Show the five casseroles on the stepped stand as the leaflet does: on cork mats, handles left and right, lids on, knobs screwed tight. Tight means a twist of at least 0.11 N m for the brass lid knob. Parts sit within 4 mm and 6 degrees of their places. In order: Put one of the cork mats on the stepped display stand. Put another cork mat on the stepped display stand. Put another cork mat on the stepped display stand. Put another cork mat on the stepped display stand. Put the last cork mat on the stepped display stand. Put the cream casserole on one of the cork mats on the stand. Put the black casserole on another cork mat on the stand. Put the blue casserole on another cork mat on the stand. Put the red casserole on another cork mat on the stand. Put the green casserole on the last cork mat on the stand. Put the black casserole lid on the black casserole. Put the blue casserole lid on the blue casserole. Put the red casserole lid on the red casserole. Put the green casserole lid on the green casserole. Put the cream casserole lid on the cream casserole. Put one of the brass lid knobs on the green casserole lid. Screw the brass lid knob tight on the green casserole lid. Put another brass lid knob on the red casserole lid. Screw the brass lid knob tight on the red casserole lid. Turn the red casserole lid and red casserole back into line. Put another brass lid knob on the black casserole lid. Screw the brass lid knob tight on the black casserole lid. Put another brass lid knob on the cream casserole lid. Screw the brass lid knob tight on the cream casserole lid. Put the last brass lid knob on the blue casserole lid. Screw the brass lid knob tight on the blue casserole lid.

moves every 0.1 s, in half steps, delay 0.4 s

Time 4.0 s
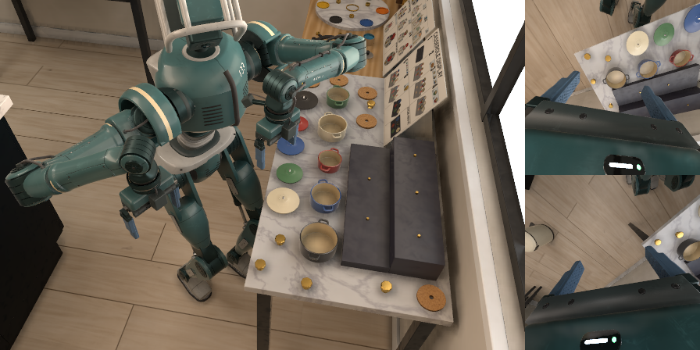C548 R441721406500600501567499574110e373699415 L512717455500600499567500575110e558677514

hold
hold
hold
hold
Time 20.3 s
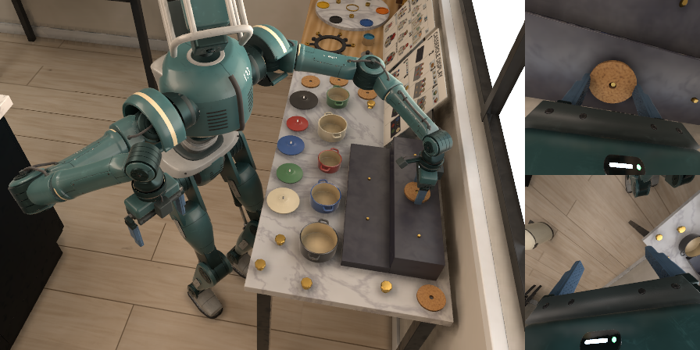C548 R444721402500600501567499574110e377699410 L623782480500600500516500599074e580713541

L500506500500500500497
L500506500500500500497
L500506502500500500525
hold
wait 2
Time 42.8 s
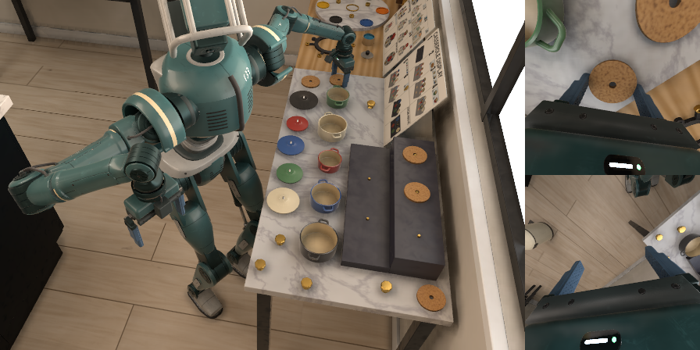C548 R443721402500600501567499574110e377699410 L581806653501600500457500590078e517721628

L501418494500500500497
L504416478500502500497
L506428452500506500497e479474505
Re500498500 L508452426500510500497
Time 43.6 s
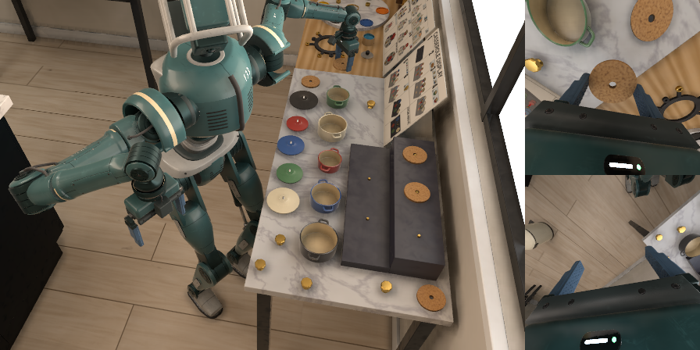C548 R444721402500600501567499574110e377700409 L582781648501600500459500591078e510709630

L510496404500514500497e521502497
Re498494502 L508492406498514500497
L508494406498514500497
L508496408500514500497
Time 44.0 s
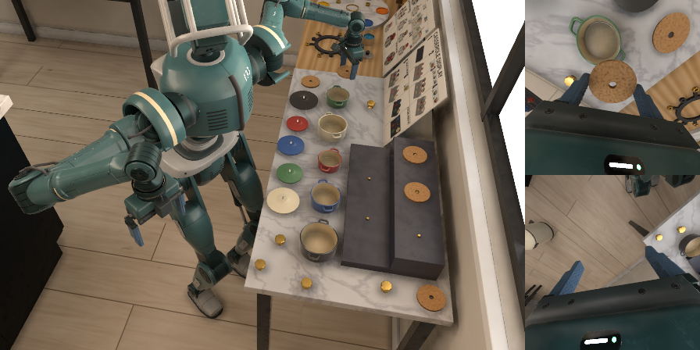C548 R444721403500600501567499574110e377700409 L584778628501600500468500595078e510707631

L507496410500514502497
L509496410498514502497
L511496409498514500497
L512496407500512500497e558506483
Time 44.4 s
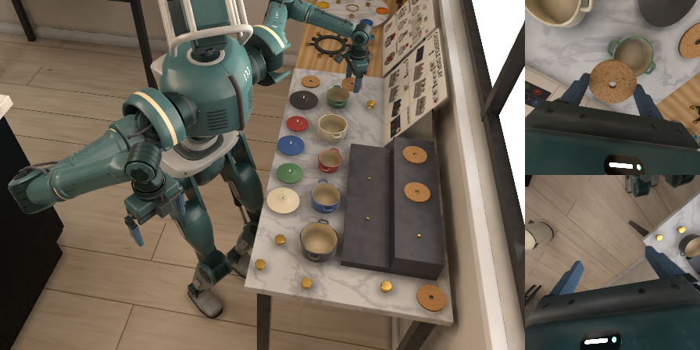C548 R444721402500600501567499574110e377699410 L586777607501600500478500598078e515707630

Re500500500 L512496407500512500497
L512496407498512500497
L508498404498512500500
L502500405500512500497
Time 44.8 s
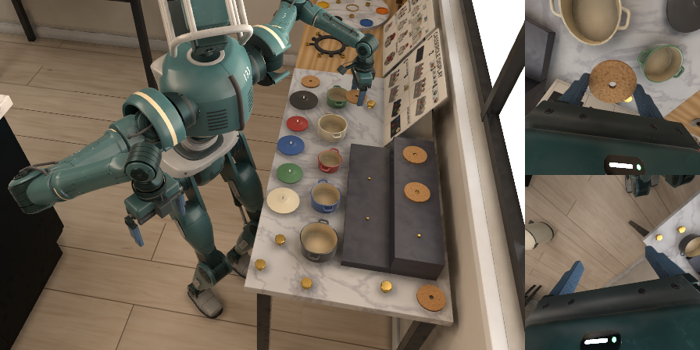C548 R444721402500600501567499574110e377699410 L588776587501600500489500599078e526706628

L498500406500510500497
L496502406500508500497
L495504408498508500497
L496506406498508500497
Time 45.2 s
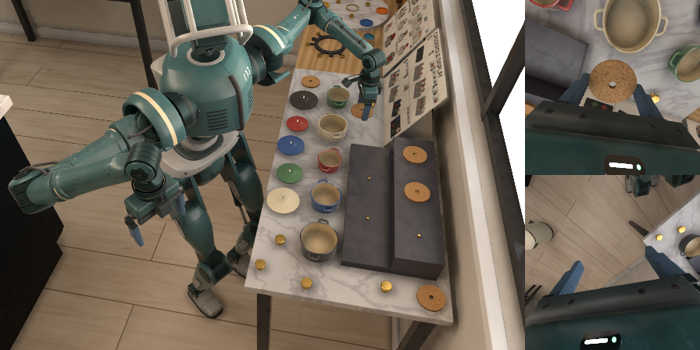C548 R444721402500600501567499574110e377699410 L590776566501600500498500600078e541706622

L496508406500506500500
L494508406500506500500
L493506408500508500497
L493504408498508500500e552494424
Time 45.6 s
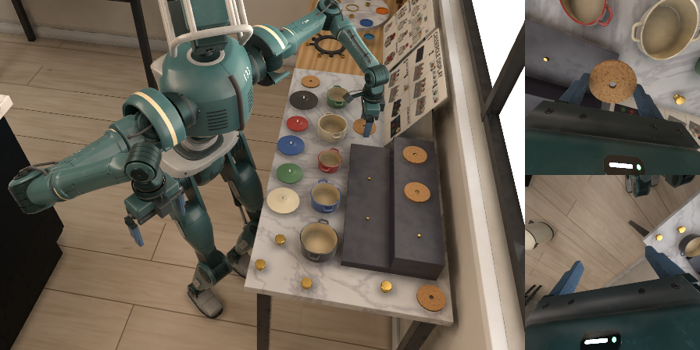C548 R444721402500600501567499574110e377699410 L590776545501600500505500600078e556706611

Re500500500 L493504408498508500500e544492420
L494502404498508500500e541496414
L494504404500508500500e536500409
L495504400500508500500
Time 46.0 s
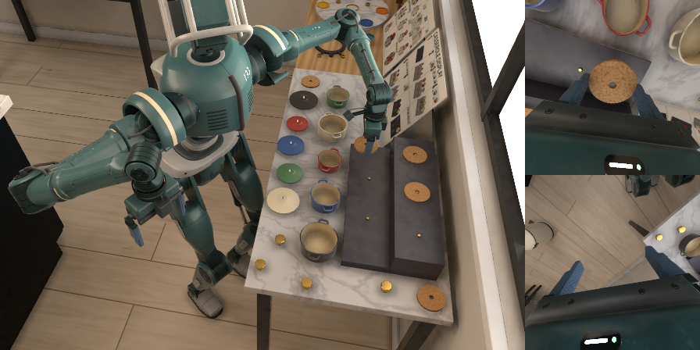C548 R444721402500600501567499574110e377699410 L588778525500600500510500600078e569706596

L495504400500508500500
L497506400498508500500
L498510404498506500500
L499516411498506500500
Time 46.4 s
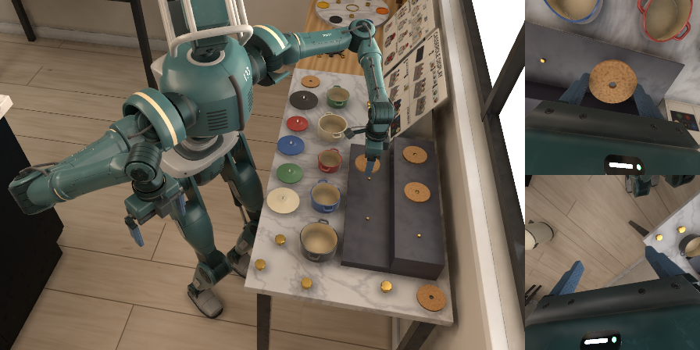C548 R444721402500600501567499574110e377699409 L587779504500600500516500599078e578705577

L497522412498506500500
L496536428500504498500e493516424
Re498496502 L498552455500502498500e491520448
L500556478
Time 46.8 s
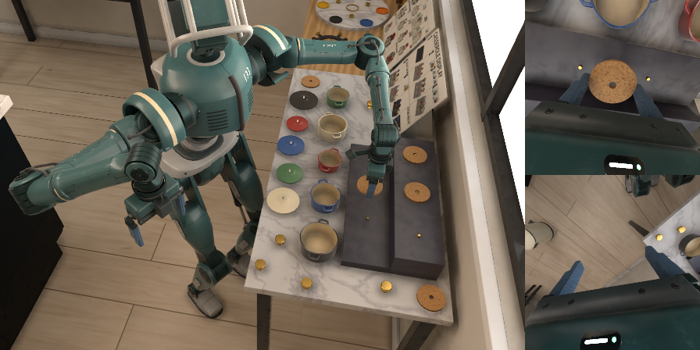C548 R444721402500600501567499574110e377699409 L586780482500600500521500598078e582707555

L501548494
L502534500
L502520502
L502510502
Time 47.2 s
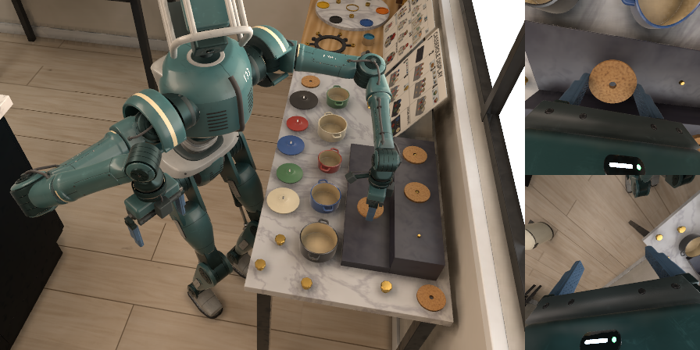C548 R444721402500600501567499574110e377700409 L585788466500600500524500597078e580711539

hold
L500500500
hold
hold
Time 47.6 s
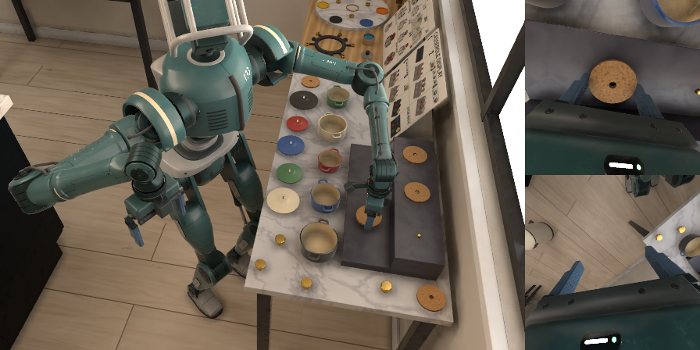C548 R444721402500600501567499574110e377699410 L586796466501600500524500597078e579715537

L498500498
L496502497
L494504497
L496506497
L498506498
L500506500
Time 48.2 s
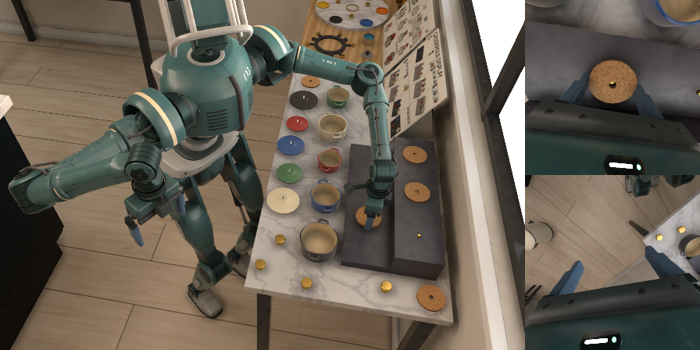C548 R444721402500600501567499574110e377699410 L586796466501600500524500597078e579716537

hold
L500500500
hold
hold
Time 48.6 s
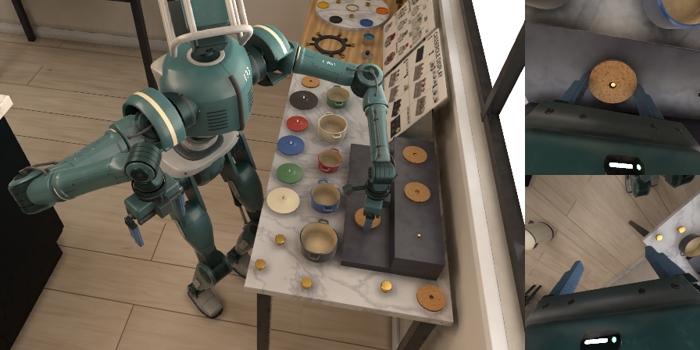C548 R444721402500600501567499574110e377699410 L585798465501600500524500597078e579716536

L500500500500500500520
hold
hold
hold
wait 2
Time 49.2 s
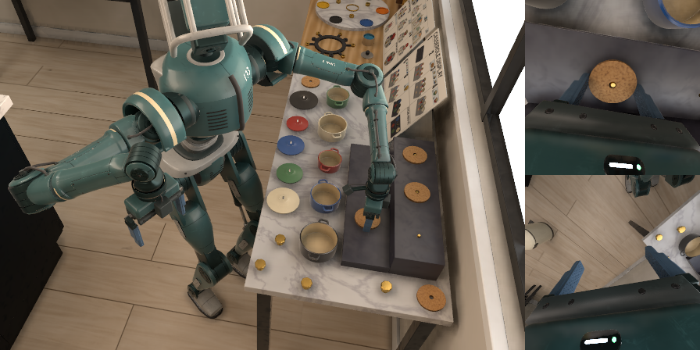C548 R444721402500600501567499574110e377699410 L585798465501600500524500597083e579716536

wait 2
L500486498
L498468498
L498452500
L497442504e506466513
Re500500500 L500434522500498500500
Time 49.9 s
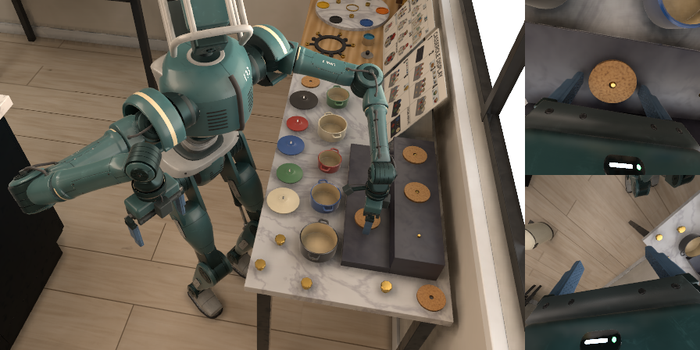C548 R444721402500600501567499574110e377699410 L585798465501600500524500597098e579716536

L506434550500496500500
L510454571500492502500
L510478583500490502500
L509492593500490500500
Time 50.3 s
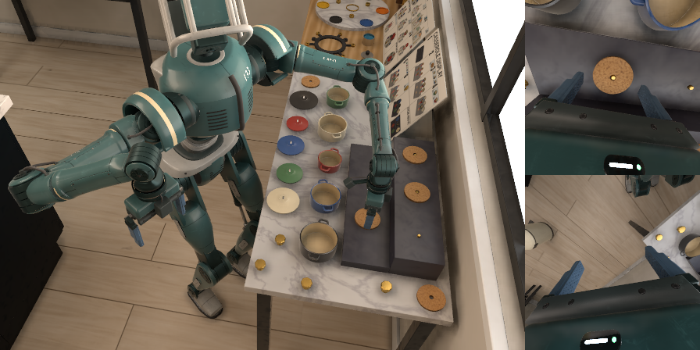C548 R444721402500600501567499574110e376698410 L585788465501600499524500597098e580711538

L508494595500490500500e493488590
Re500500500 L506498594502490500500
L506500594502490500500
L508502597502492500500
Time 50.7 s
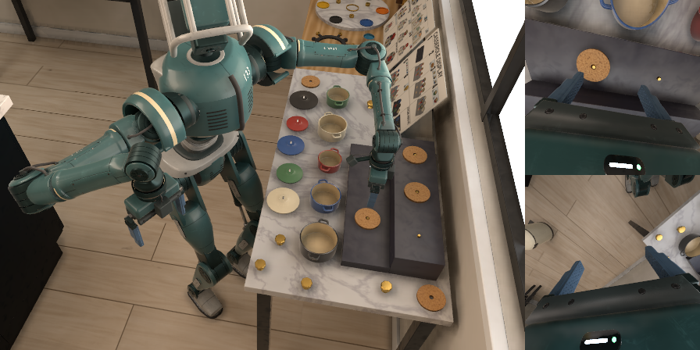C548 R444721402500600501567499574110e377699410 L586778479500600499519501598098e582706553

L508500597500490500500
L508500595500490500500
L511498591502490500500
L509496591502490502500
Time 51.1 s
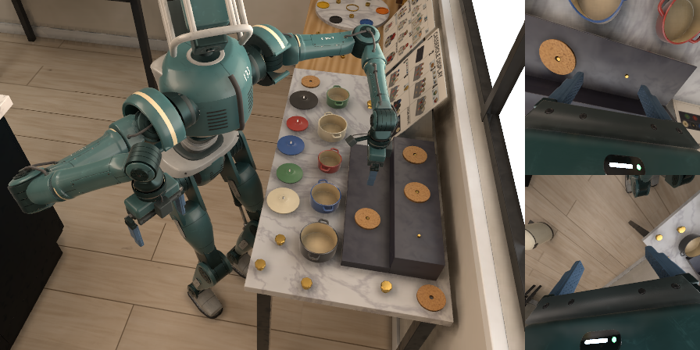C548 R444721402500600501567499574110e377699410 L588778500501600499511501599098e579705574

L507496592500490500500
L507494592500490500500
L507494590502490500500
L507496590502490500500
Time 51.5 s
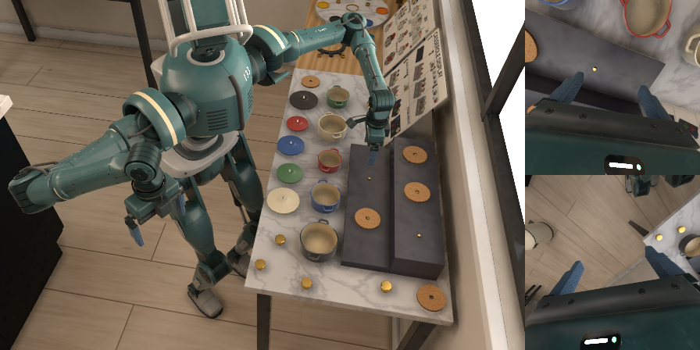C548 R444721402500600501567499574110e377699410 L590777521501600499504501600098e571705593

L504498594500490500500e436508556
Re500500500 L498498595500490500500e430510553
L489498591502488500500
L478500592502486500500
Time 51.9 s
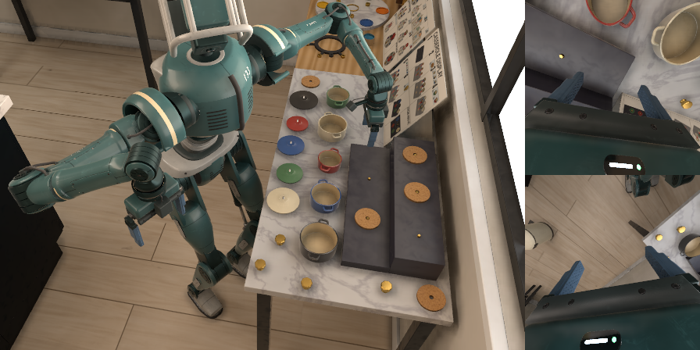C548 R444721402500600501567499574110e377699410 L591776541501600499497501600098e559706608

L472504595500486500500
L472508593500488500500e417504535
L472512591500488500500e422504527
Re500498500 L471510588502486500500e425500522
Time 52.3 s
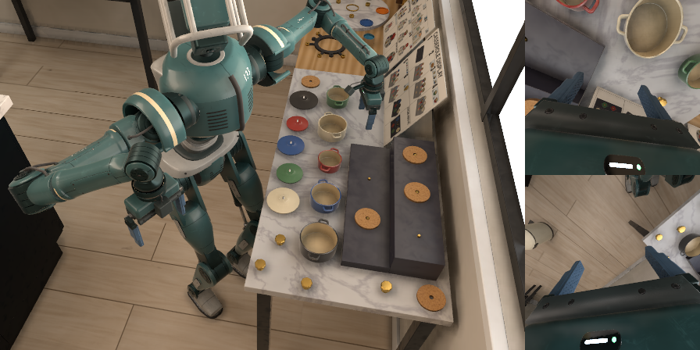C548 R444721402500600501567499574110e377699410 L591775562501600499488501599098e544707620

L467504586502484500500e426498516
L469504586500486500500e429498512
L471506588500486500500e436498507
L471508588500486500500e440498504
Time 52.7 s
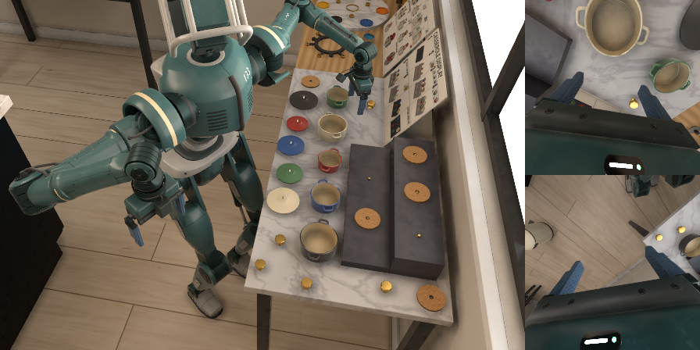C548 R444721402500600501567499574110e377700409 L585777582501600499479501598098e525707628

Re498496502 L468508590500486500500e443498502
L466508590502486500500e449498499
L467508588502486500500e454498498
Re500498502 L465510585500486500500e458500497
